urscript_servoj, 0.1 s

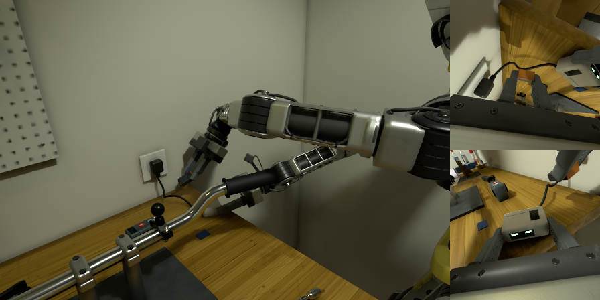R joints 61 -19 -92 44 -157 1 -137, 507 319 920, 41 88 -25, 91 -42 0, 75. L joints 96 24 -115 58 68 -90 -46, 609 336 982, 14 66 -74, -97 -5 -23, 25. Torso joints 431. Camera -69 749 1370, 72 -59 -37, -65 -76 -6
servoj([1.0724, -0.3239, -1.6050, 0.7602, -2.7417, 0.0133, -2.3948]) # right
rq_move(81) # right
servoj([1.6832, 0.4140, -2.0028, 1.0124, 1.1809, -1.5783, -0.8050]) # left
rq_move(197) # left
set_torso([0.431])

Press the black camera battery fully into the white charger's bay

servoj([1.0774, -0.3225, -1.6159, 0.7628, -2.7353, 0.0134, -2.3890]) # right
rq_move(104) # right
servoj([1.7282, 0.5328, -1.9612, 1.1363, 1.2431, -1.5226, -0.6570]) # left
rq_move(255) # left
